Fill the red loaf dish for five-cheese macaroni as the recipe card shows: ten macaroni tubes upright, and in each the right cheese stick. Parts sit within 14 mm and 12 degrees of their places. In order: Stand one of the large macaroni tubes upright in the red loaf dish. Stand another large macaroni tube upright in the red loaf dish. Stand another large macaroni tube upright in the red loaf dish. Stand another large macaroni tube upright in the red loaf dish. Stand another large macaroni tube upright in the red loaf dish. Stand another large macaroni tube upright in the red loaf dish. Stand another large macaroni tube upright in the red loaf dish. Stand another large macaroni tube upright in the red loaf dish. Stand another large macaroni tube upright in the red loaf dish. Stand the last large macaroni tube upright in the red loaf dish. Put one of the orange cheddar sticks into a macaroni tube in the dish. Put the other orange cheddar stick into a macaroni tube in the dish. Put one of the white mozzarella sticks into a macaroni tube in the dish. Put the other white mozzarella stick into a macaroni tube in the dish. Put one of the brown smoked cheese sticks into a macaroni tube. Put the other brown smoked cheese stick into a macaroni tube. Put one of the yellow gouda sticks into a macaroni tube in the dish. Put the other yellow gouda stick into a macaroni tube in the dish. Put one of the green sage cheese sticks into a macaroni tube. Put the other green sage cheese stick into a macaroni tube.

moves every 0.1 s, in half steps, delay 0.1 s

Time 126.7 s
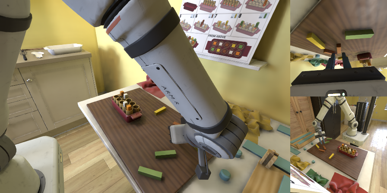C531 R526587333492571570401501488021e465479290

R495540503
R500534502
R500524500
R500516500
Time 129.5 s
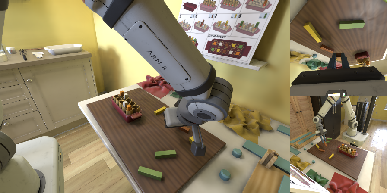C531 R519577338491587549402500482015e447470297

R432446563434480484500
R431460565434478482500
R433468565436478480500
R435474568437480477500
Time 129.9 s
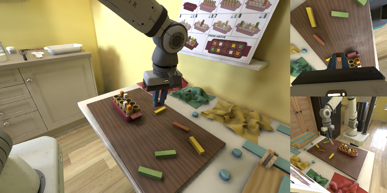C531 R507567350497599510405500469015e436467304

R435476570438480473500
R432482573440480471500
R432486575444480472500
R436492574452482475500
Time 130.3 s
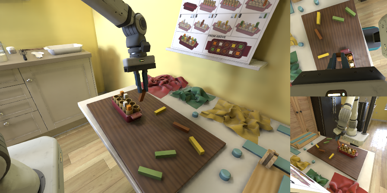C531 R492562366519591464411500454015e430470321

R443496567459486478500
R454504553471490483500
R464508540480492486500
R477510526489494492500
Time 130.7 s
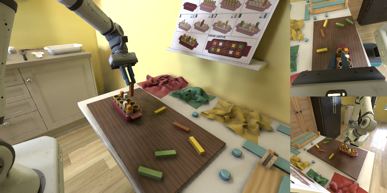C531 R482561378535576445416500446015e428474333

R487512516492498497500
hold
hold
hold
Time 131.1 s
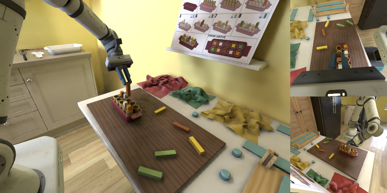C531 R479563382539571441417500444015e427477339

hold
hold
R498508500496498497500
R498518500492498497500
R498526502492498497500
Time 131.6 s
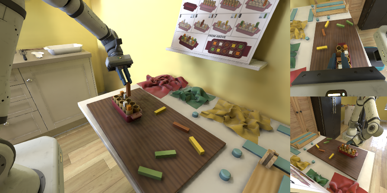C531 R479564381540571441417500444015e427477339

R500526500
R500528500
R500532500
R500538500
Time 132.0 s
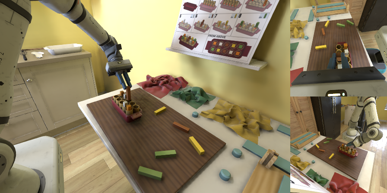C531 R479569381541568439418499443015e428480343

R500540500
R500538500
R500534500
R500524500
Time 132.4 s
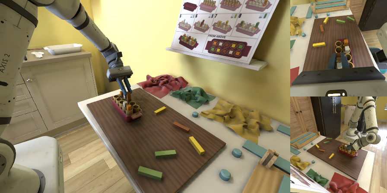C531 R479577382541568439418499443015e429482346

R500514500
R500508500
R500506500
hold
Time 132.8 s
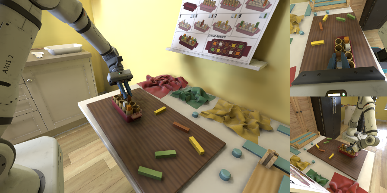C531 R479581382541568439418499443015e429484348

hold
hold
R500498500500500500514
R500498500500500500506
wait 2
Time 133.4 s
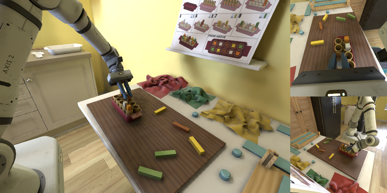C531 R479581382541568439418499443021e429484348

hold
hold
hold
hold
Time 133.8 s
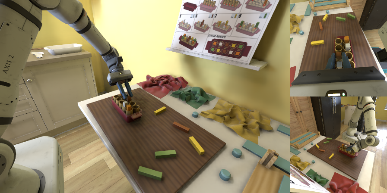C531 R479581382541568439418499443021e429484348

hold
R500484500
R503468496502500502500
R523458486513498508500
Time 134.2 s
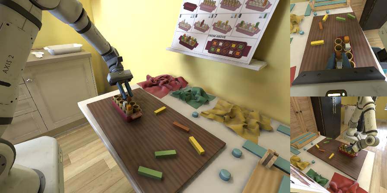C531 R479579382541568439418499443021e429483346

R546462472523496516500
R575474455539492529500
R591486445550488537500
R598494442557488545500
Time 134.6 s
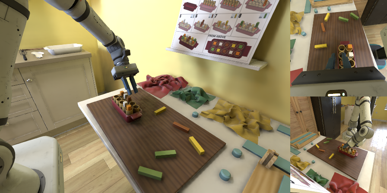C531 R487573377534581452420498440021e431476334

R591500447557488547500
R586504452557488547500
R584504452557488547500
R582506452556488549500
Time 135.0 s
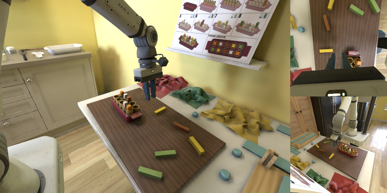C531 R506573366506599490425498434021e440471317

R581510454554488550500
R584516452554486552500
R582520450552486552500
R578530449546488549500
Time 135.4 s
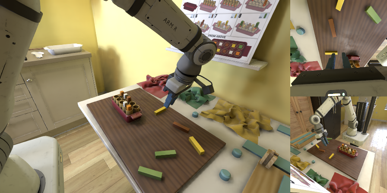C531 R522575356471592526431499428021e461479309

R567538455537490543500
R549544466529492534500
R530546479520494524500
R512536492512496514500
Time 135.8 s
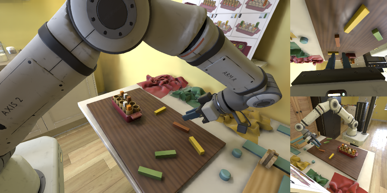C531 R537582346444569546436500423021e486501303

R505526497506498509500
R500512500
hold
hold
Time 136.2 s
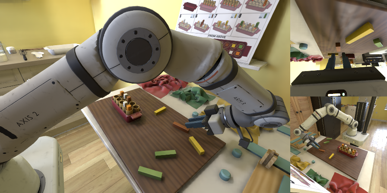C531 R539588345438561549438500422021e493509302

hold
hold
R500514500500502500509
R500528498500504500500
R501534496
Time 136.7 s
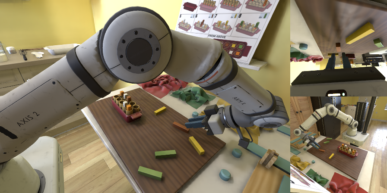C531 R538588345439562549437500422021e493509302

R500530498
R500524500
R500516500
R500508500
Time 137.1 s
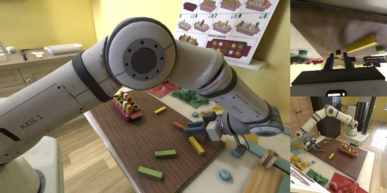C531 R539595345439562550436500423030e494512302

hold
hold
hold
R498498500500500500482
hold
